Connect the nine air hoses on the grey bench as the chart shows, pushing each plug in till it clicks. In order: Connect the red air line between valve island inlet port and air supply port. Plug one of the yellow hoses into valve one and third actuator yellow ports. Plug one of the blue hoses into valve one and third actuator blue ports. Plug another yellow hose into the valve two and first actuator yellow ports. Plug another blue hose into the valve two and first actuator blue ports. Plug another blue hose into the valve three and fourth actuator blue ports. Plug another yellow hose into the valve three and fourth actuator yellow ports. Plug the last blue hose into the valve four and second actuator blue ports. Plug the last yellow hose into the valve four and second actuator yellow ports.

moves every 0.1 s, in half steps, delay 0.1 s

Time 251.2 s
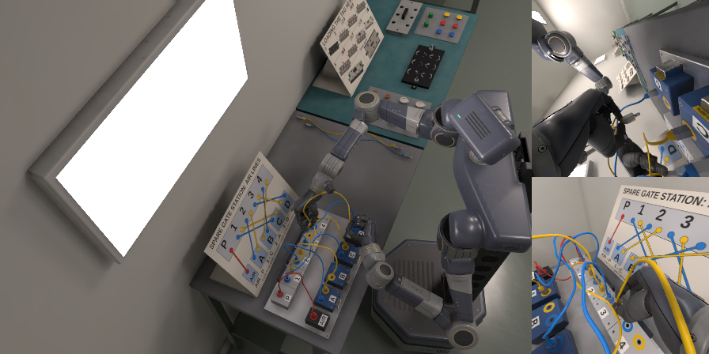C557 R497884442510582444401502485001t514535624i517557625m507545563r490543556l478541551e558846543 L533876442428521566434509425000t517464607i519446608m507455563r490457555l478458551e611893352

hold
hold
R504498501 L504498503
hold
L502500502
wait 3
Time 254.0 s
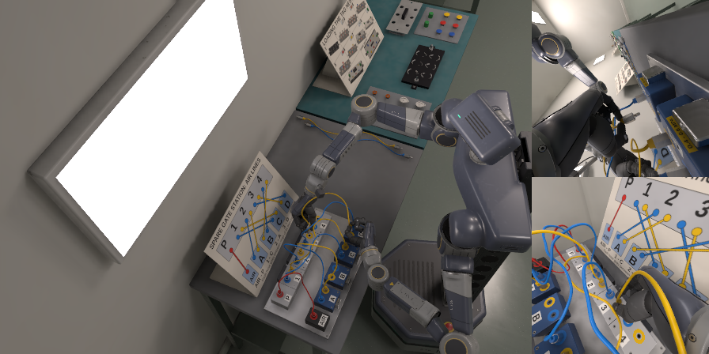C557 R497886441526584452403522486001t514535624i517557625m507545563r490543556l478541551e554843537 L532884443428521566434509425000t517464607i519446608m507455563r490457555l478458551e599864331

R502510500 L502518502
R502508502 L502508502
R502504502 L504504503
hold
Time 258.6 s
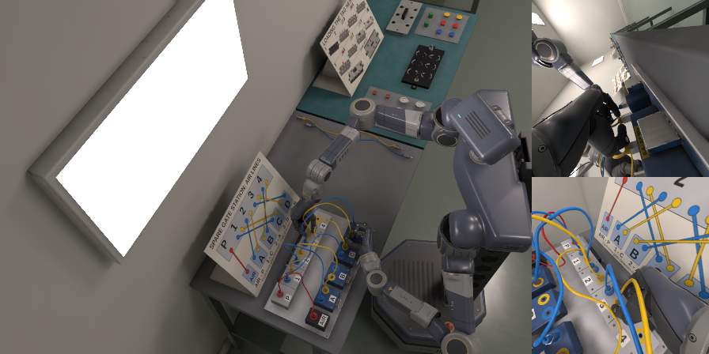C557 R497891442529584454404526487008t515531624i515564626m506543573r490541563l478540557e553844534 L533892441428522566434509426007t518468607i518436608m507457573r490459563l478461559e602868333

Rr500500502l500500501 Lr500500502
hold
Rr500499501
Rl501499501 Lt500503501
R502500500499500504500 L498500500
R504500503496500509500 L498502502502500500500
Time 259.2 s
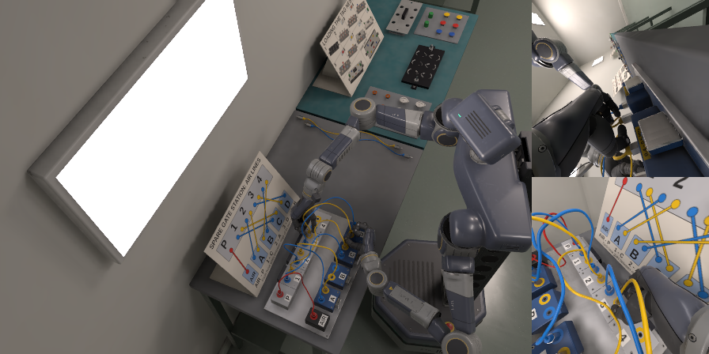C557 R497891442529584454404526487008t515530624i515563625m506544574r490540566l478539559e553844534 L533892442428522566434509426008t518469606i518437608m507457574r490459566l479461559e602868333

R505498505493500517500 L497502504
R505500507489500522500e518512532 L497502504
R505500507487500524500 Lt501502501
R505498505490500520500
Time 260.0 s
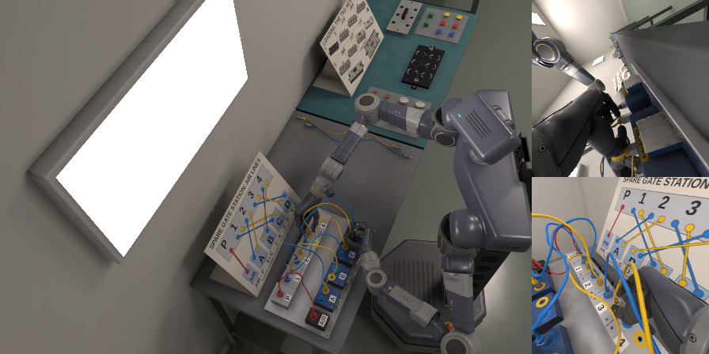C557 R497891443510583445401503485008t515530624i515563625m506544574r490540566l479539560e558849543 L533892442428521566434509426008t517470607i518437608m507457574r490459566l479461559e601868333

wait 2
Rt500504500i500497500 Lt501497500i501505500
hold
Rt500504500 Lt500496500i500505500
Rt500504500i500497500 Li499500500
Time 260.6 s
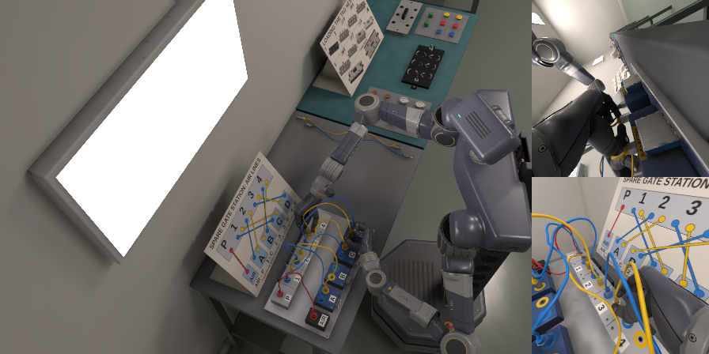C557 R497891443510583445401503485004t515533624i516560625m506544574r490540566l479539560e558849543 L532892442428521566434509425003t518467606i518441608m507457574r490459566l479461559e601868333

Rt500504500 Lt500501499i500501499
Rt500504500i500497500 Lt501498498i501505497m500500499r500500498l500499499
Rt500503499 Lt501496498i501507497m500500497r500500497l501500497
Rt501508498i501493498m500500498r500500498l500501498 Lt501496498
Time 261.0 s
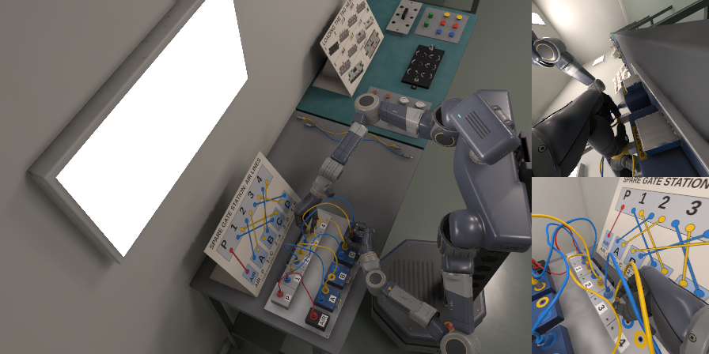C557 R497891443510583445401503485000t515536625i516559625m506544574r490540566l479539560e558849543 L532892442428521566434509426001t517466605i518442607m507457573r490459565l479461559e601869333

Rt501513496i502488496m500500497r500500497l500500497 Lt501495498i501505498m500500497r500500497l501500497
Rt501514495i502487495m500500497l501500497 L502500502500500502500i501505498m500500497r500500497
Rm500500497r500500497l501500497 Li501506498m500500497l500500498
Rm500500497r500500497 Lt501494498i501507497m500500497r500500497l500500498
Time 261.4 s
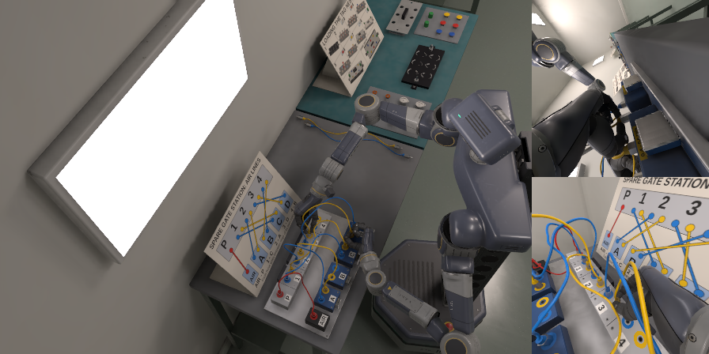C557 R497891443510583445401503485000t515537624i516558625m506544571r490540563l479539557e558849543 L532892442428521566434509426000t517465605i519443607m507457569r490460561l479461555e601869333

Rm500500497l500500498 L502500500t501492497i501508496m500500497l500500498
Rm500500497r500500497l500500498 Lt501491496i502509495m500500497r500499497l500499498
Lt501490495i502510494m500500497l500499498
Rm500500497r500501497l500501498 Lt502489494i503512493m500499498
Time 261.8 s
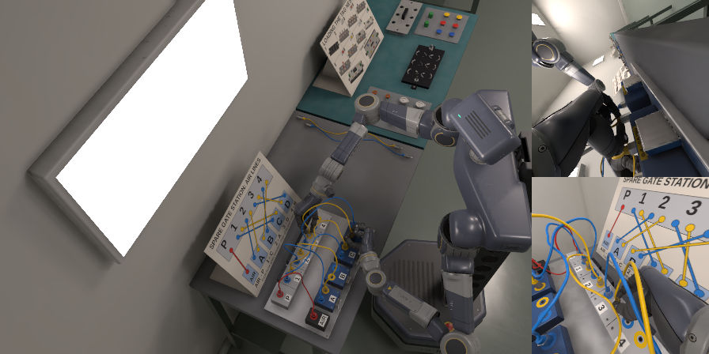C557 R497891443510583445401503485000t515537624i516558625m506544568r491540560l479539554e558849543 L532892442428521566434509426000t517464605i519444607m507457566r490459559l479460553e601869333

Lt502487494i503513493m500499498r499499499l500499499
Rm500500497r499501498l500501498 Lm500499499r499499499
Ll500499499
R502502500m500501498r499501499l500501499
R502506500 L500502498i503514492r500499499
R504510501 L498504498
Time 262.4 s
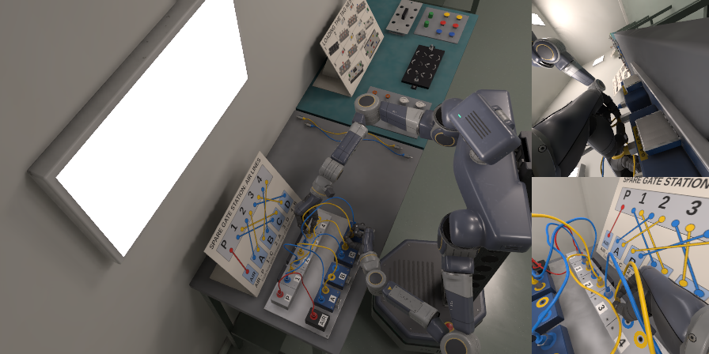C557 R497891443510583445401503485000t515537624i516558625m506544564r490541557l479541551e558849543 L532892442428521566434509426000t517464605i519444608m507455563r490458557l478459551e601869333

R504514501m500500499r500502499 L496508497
R504516501 L496510497
R502516500
hold
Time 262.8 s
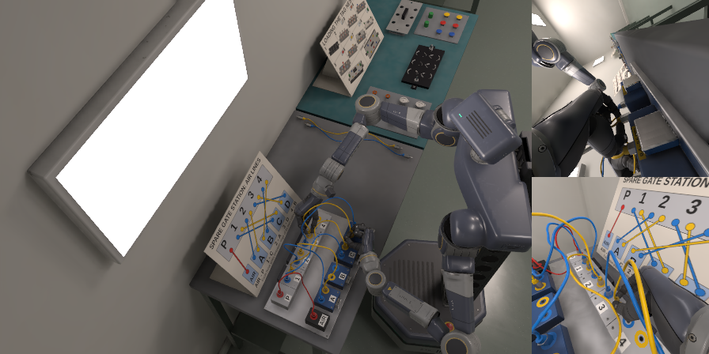C557 R497891442510582444401502485000t516538624i516558625m506545563r490542556l478541551e558850543 L532892442428520567434509426000t517464605i519444608m507455563r490457556l478458551e601869334

hold
hold
hold
R504510503
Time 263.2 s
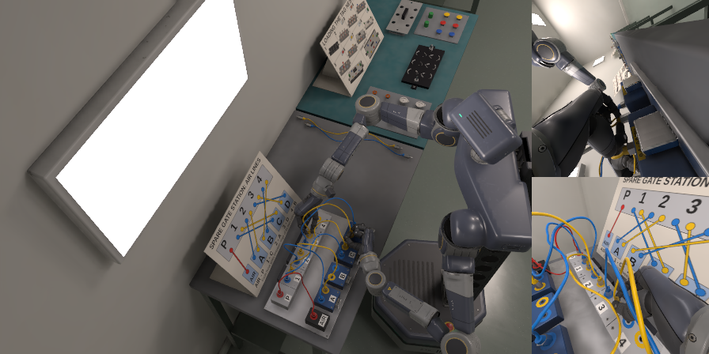C557 R497892442510582444401502485000t517537624i516558625m506545563r490543556l478541551e558850543 L532892442428521567434509426000t516464605i519444608m507455563r490457556l478458551e601869334

R505506503e500496502 L498508500
R505514503e500496502 L496508499
R506522501
R507526504
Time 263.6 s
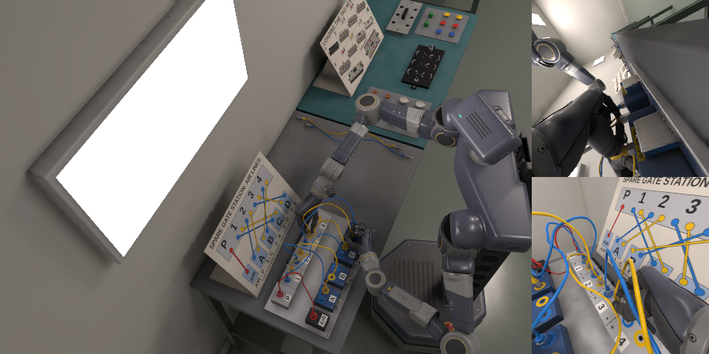C557 R497892443510582444401502486000t516538624i516558625m506545563r490543556l478541551e558849544 L532892442428521567434509426000t516463605i519444608m507455563r490457556l478458551e601869334

R507528504 L495510497
R506528501 L495512497
R502522500 L495516495
R500514500 L495518495
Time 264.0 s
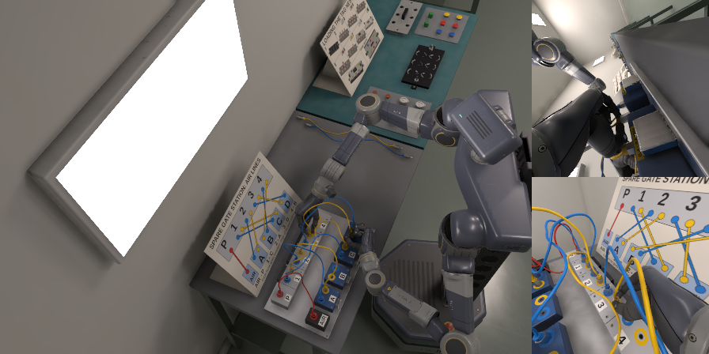C557 R498893443509582444401501486000t517537624i516558625m506545563r490543556l478541551e559850544 L532893442428521567434509426000t516463605i519444608m507455563r490457556l478458551e601869334

R498506498 L495518493
R498500498
R498496498 L497508495
R500496498 L500504500
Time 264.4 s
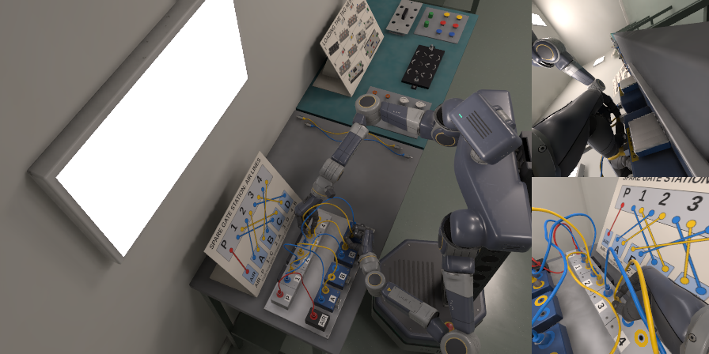C557 R497893443510582444401502485000t517537624i516558625m506545563r490543556l478541551e558850543 L532894442429521567433509426000t516463605i518443608m507455563r490457556l478458551e601870334

R502496498 L504500503
R504494501 L504496503
R504492501 L502494500
L502494500t502489494i503513492
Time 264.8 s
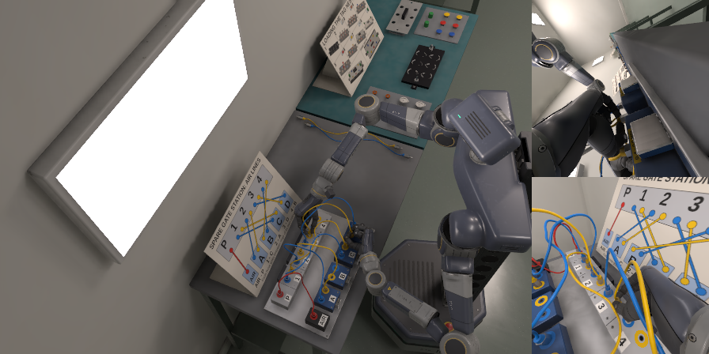C557 R497892443510583445401503486000t515537624i516558625m506545563r490543556l478541551e558849543 L532893442428521566434509426000t517463605i519444608m507455563r490457556l478458551e601869334

Lt501493497i502509495m500499499
Lt500495498i501507496
hold
Rt502512496i502488496
Rt501508498i501492498m500500502r500499502l500500501 Lt500497498i501504497m500501503r500501502l500501501
Rt501499500i500500499m500499504r500498506l500499503 Lt500502500i500497499m500501506r500501503l501502506
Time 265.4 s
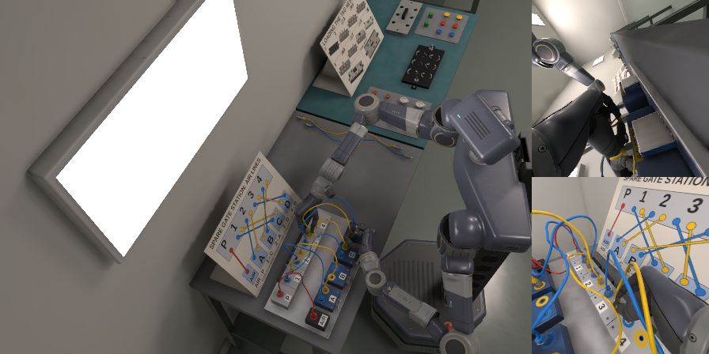C557 R498892442510583445401503485000t514538624i516558625m506545563r490543556l478541551e558849543 L532893442428521566434509426000t518464606i518444608m507454562r490457556l478458551e601869334

Rt501493500i500505500m500499509r500499506l500499505 Lt499505501i499493500m499501510r500502508l501502505
Rt501492500i499506500m500499506r500499507l500499504 Lt499505501i499493500m499499507r500501505
Ri499505501m500500503r500499505 Lt499505501m500500503l500500502
Rt500497500i499502500m500500502l500500502 Lm500500502r500500502l500500502
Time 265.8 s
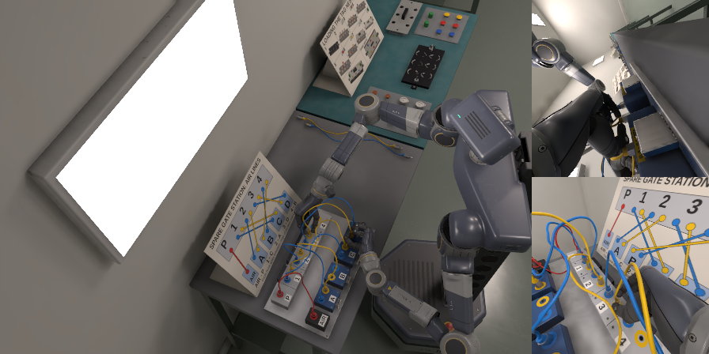C557 R498891442510583445401503485004t515534624i516561625m506544569r490541561l478540555e558849543 L532893442428520566434509426004t517467606i518439608m506456570r490459562l479461556e601869334

Rm500500502
Rm500500502r500500501l501500502 L500500500t501503500r500500502l500500502
Rm500500502 Lm500500501r500500502
R502498500 L500500498m500501501
R501494504m500500502l500499501 L505500495t501502501l501500501
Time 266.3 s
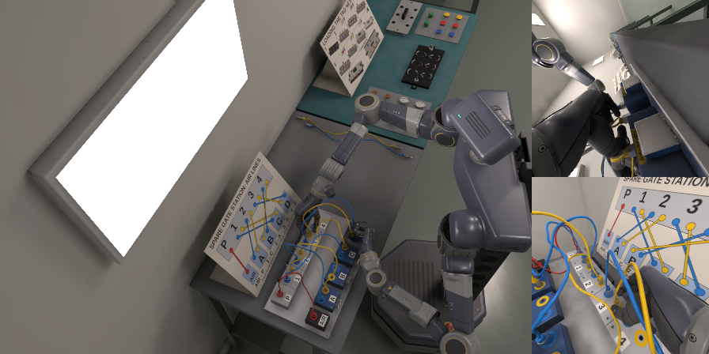C557 R498891443510583445401503485010t515529624i515564625m507543573r490540566l479540558e558849543 L532892443428521566434509426009t517470606i518436608m506456573r490460566l478461559e601869334

R500486508i500499500 L510496490
R499474516 L518488483500500498500
R497462524502500502500e505474515 L522478480500502498500
R492448529505496505500 L521458486499504496500
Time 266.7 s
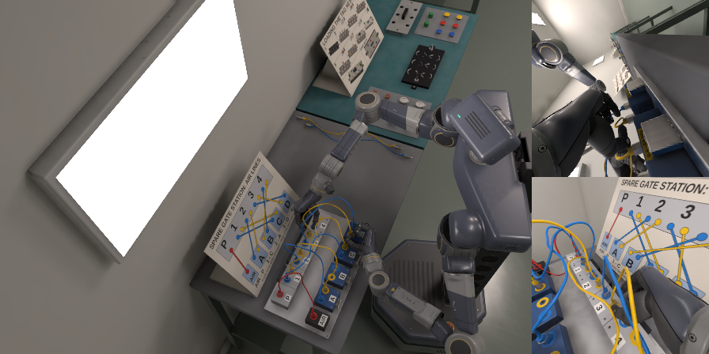C557 R497888445510583445401503486009t515529624i515564625m507543574r490540566l478539559e559848545 L535891440428521566434509425010t518471607i518436608m506457574r490460566l479461560e604867333

R490438531509494508500 L513438496498506491500t499499500
R483430533514492511500t500501500 L500418508497510485500
R482428531518490514500e499450504 L491406516497514483500
R483430531519490516500 L485400522499516484500t500499500
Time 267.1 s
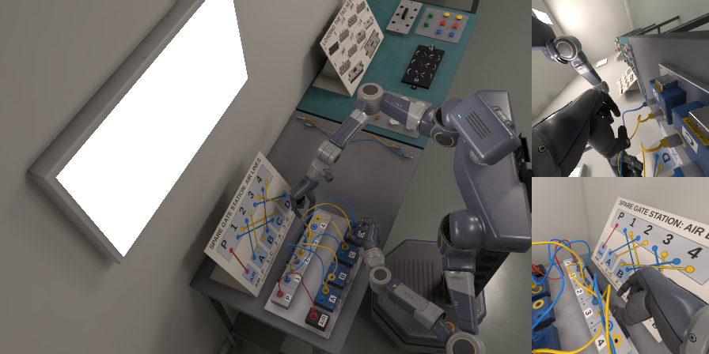C557 R494874452507588452402497481009t515530624i515564625m507543575r490540566l478539559e560839548 L536876440434529570431514429009t517471607i518436608m506457574r490460566l479461560e601856328

R489438536521490518500 L481400523501516484500
R499452545520488520500e516466520 L481408523500518482500
R511468555520486520500e528472532 L479420524498520479500
R522484566520488520500e540484545 L478440526494522478500
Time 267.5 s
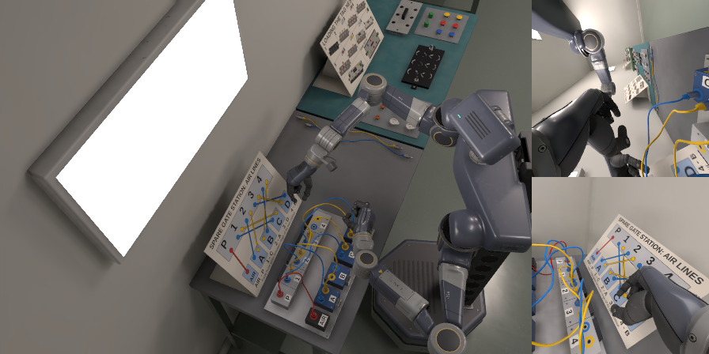C557 R491863461497594467405487471008t515530624i515564625m507543575r490540566l478539559e561830550 L533857444449538577424523439009t517470607i518436608m506457574r490460566l479461560e585839328

R530496573520488520500e549492551 L480460529490522478500
R534502574520488520500 L482480529486522477500
R536506575521488518500 L484494529485522474500
R536504573519488518500 L483500531480522476500
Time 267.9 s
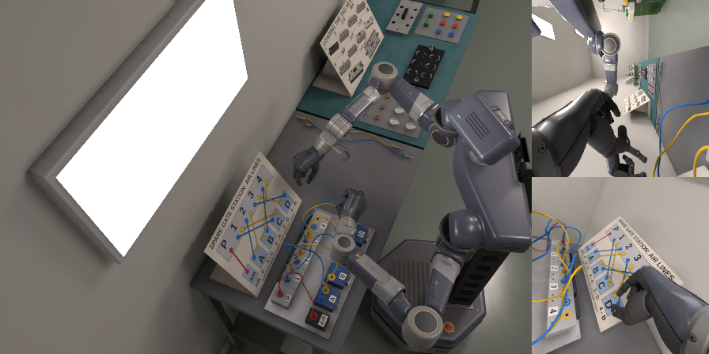C557 R497862477485597481411478460008t515530624i515564625m507543575r490540566l478539559e572827561 L529850450470552580420532450009t517470607i518436608m506457574r490460566l479461560e569828336

R536504573519488518500e565504544 L483504535478522477500
R536504573521488518500e569500540 L483506542476518477500e429482569
R534504572521488518500e570502537 L487508546472516478500e431490578
R535504570519490516500e573508533 L490512551469514480500e438480585
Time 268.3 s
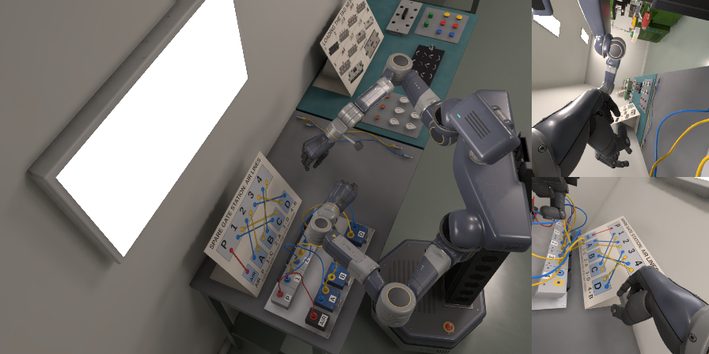C557 R504863494472596494419473448008t515530624i515564625m507543575r490540566l478539559e587828571 L526852458494569572419539456009t517470607i518436608m506457574r490460566l479461560e553821349

R535504570520490514500e572508527 L491514557469512482500
R532504572520490514500e573516523 L496520562467508483500
R528508573520490514500e574520519 L501528567466506485500
R520514571520490514500e569518514 L508540573464504485500
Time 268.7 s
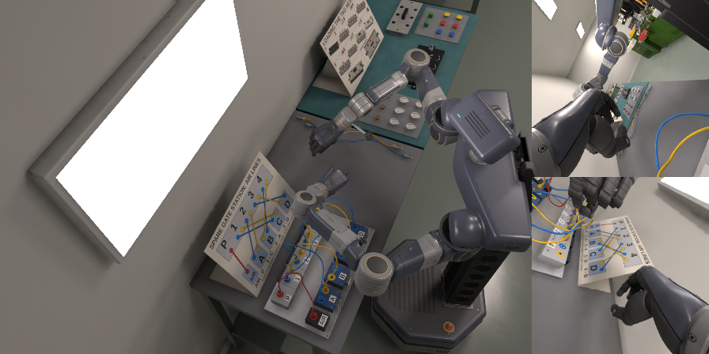C557 R510864510461592505426472438008t515530624i515564625m507543575r490540566l478539559e603830577 L524856470510584553421539453009t517470607i518436608m506457574r490460566l479461560e541817369

R512522570520490514500e558524508 L513550578464500487500
R504528570520492514500e548528504 L522556584464496487500
R500534571520492512500e544530503 L529558587465494489500
R498534571522492511500e538530502 L540554588465492489500
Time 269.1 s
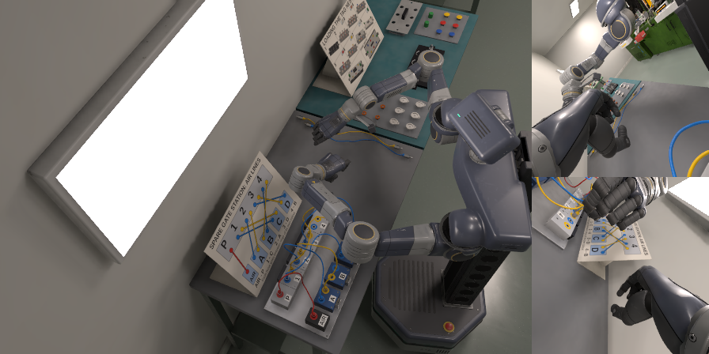C557 R511869526450586515434474430008t515530624i515564625m507543575r490540566l478539559e617835579 L528868488520594529425534443009t517470607i518436608m506457574r490460566l479461560e534817393

R498534569522492511500e531532498 L550548586467490491500
R499534567520492510500e526534495 L561542584469486492500
R499532567518494510500e524534495 L567538583471484492500
R499532567519494508500e520534494 L572536580473484493500
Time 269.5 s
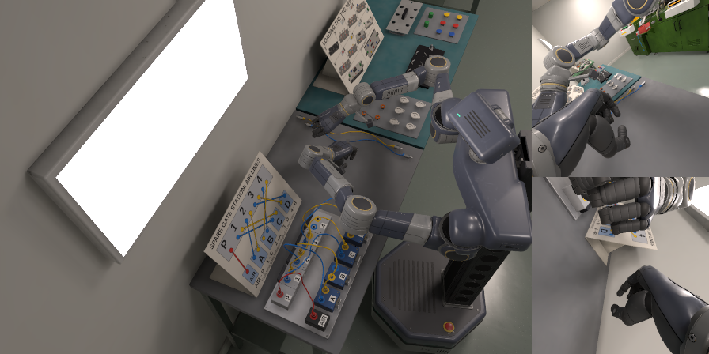C557 R510877542443578524440480422008t515530624i515564625m507543575r490540566l478539559e625842579 L539878506526596507433523429009t517470607i518436608m506457574r490460566l479461560e535819416

R497530567521494508500e516536493 L574536578473484493500
R497530565521494508500e516542491 L577534575475482493500
R497532565521494508500e510544490 L580534571479482492500
R497530565518494510500e509544487 L582534568481484492500
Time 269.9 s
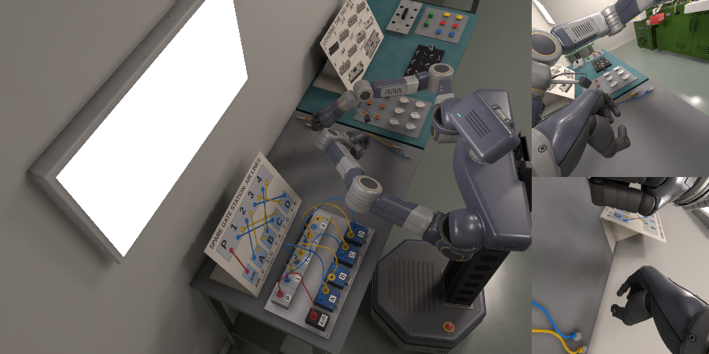C557 R509883556438572531444487418008t515530624i515564625m507543575r490540566l478539559e630851577 L553886521532594492442513419009t517470607i518436608m506457574r490460566l479461560e541822435

R497532565518494510500 L583536564481486492500
R498536561518494510500 L574538558483488494500
R498540551517494507500 L563542549485490495500
R499538536513494507500 L546540536491492496500
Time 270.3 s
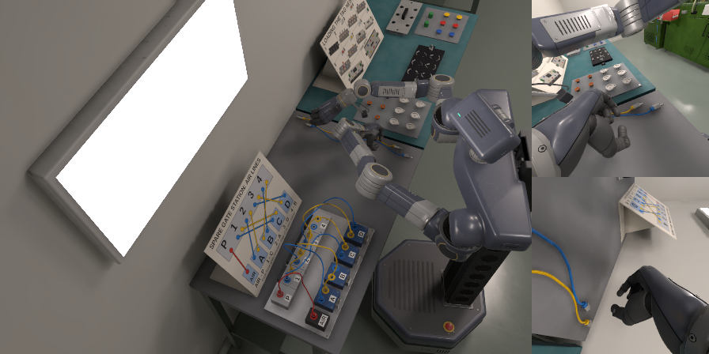C557 R508890570431562537449494414008t515530624i515564625m507543575r490540566l478539559e632861574 L570893535539590482452503412009t517470607i518436608m506457574r490460566l479461560e551828451

R498532522507496505500 L529534520495496497500
R500522508e495516493 L513522507
R500512500502500500500 L506514501
R502504498
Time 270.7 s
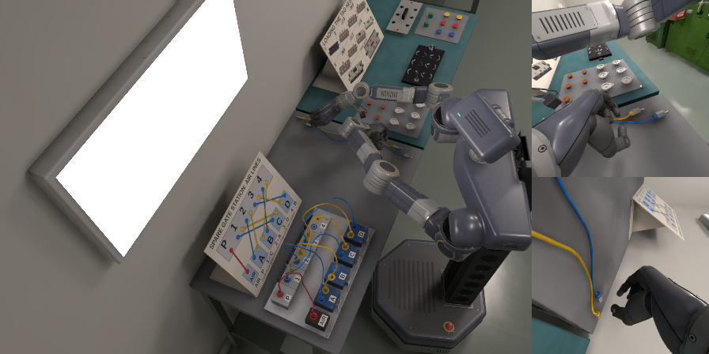C557 R507898577428558538451498413008t515530624i515564625m507543575r490540566l478539559e631869571 L577901541542588478455500411009t517470607i518436608m506457574r490460566l479461560e559836458

hold
R502498498
hold
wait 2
R501498496 L501498494
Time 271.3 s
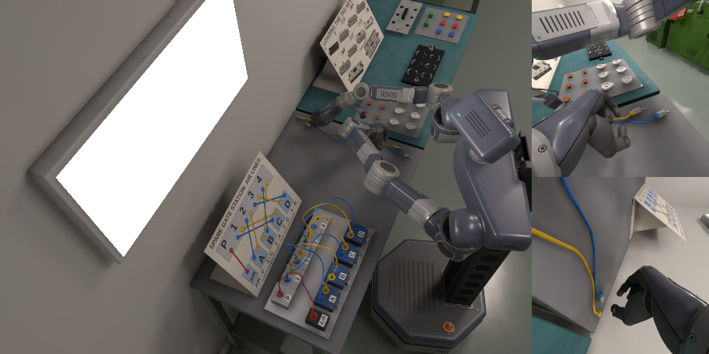C557 R507898577428557539451498413008t515530624i515564625m507543575r490540566l478539559e631869571 L577902542542588479455500411009t517470607i518436608m506457574r490460566l479461560e559837458

R501496494 L502498492
hold
hold
hold
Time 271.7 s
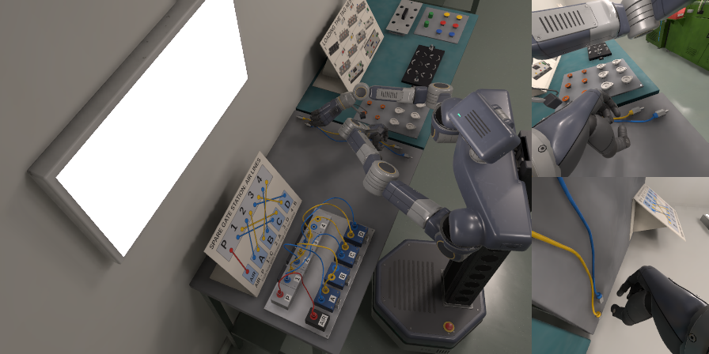C557 R507898576428557539451498413008t515530624i515564625m507543575r490540566l478539559e631869571 L577902541542588479455500411009t517470607i518436608m506457574r490460566l479461560e558836458

R501514496
R501530496
R501540496
R501538496
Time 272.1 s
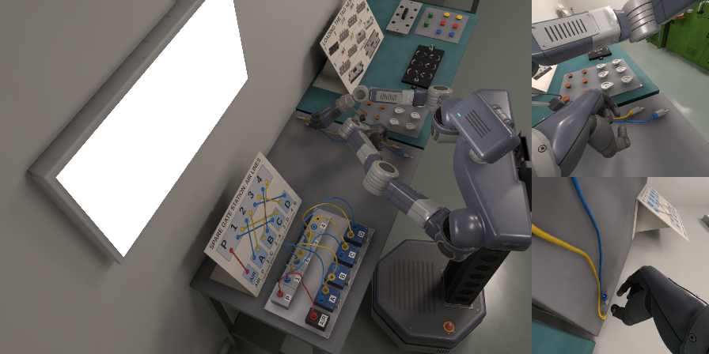C557 R507902576428557539451498413008t515530624i515564625m507543575r490540566l478539559e631871569 L577902541542588479455500411009t517470607i518436608m506457574r490460566l479461560e558836458

R503528496
R502516498
R502506498e498498502
hold
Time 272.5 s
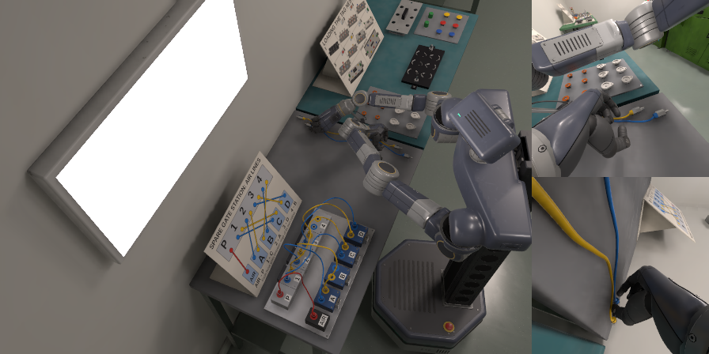C557 R507908576428557539451498413008t514531624i515564625m507543575r490540566l478539559e631876567 L577902541542588479455500411009t517470607i518436608m506457574r490460566l479461560e558836458

Rt501499501
R500500498
Rt501503500i500497500
Rt501505500i500496500
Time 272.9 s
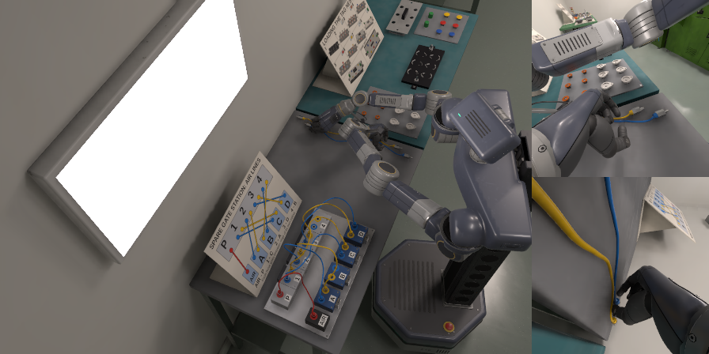C557 R507908576428557539451498413008t514530624i515563625m507543575r490540566l478539559e631875567 L577902541542588479455500411009t517470607i518436608m506457574r490460566l479461560e558836458

Rt501505500
Rt502505500i501496500
Rt502506500i500496500
Rt502506500i500496500
